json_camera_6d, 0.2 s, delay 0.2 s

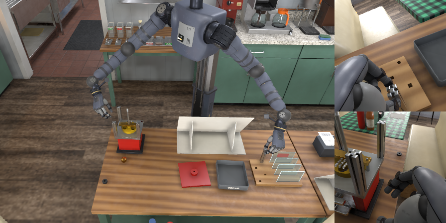R -355 12 1590, 51 69 51, -9 63 -77, 41, tips 15 19 124, 24 75 125, 6 75 125, -10 40 66, -21 39 60. L 555 224 1442, -35 71 61, 1 -65 76, 5, tips 15 -31 124, 17 -57 126, 6 -44 66, -10 -41 57, -21 -40 52. Base. Camera 2000, 1 -76 -65
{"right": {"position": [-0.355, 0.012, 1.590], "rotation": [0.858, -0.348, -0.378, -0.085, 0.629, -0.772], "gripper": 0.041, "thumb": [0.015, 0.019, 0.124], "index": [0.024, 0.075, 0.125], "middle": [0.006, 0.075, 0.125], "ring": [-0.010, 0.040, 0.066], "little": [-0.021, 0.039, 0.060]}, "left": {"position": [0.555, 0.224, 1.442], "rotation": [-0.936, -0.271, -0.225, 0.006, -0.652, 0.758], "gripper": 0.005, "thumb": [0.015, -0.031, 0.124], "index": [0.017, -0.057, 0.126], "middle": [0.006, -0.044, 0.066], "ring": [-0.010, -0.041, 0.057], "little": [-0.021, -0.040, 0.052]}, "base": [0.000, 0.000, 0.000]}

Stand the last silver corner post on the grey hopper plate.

{"right": {"position": [-0.355, 0.012, 1.590], "rotation": [0.859, -0.346, -0.378, -0.086, 0.630, -0.772], "gripper": 0.041, "thumb": [0.015, 0.018, 0.124], "index": [0.024, 0.075, 0.125], "middle": [0.006, 0.075, 0.125], "ring": [-0.010, 0.040, 0.066], "little": [-0.021, 0.039, 0.060]}, "left": {"position": [0.555, 0.213, 1.434], "rotation": [-0.936, -0.271, -0.225, 0.007, -0.652, 0.758], "gripper": 0.000, "thumb": [0.018, -0.053, 0.117], "index": [0.020, -0.035, 0.116], "middle": [0.006, -0.044, 0.063], "ring": [-0.010, -0.042, 0.056], "little": [-0.020, -0.040, 0.052]}, "base": [0.000, 0.000, 0.000]}
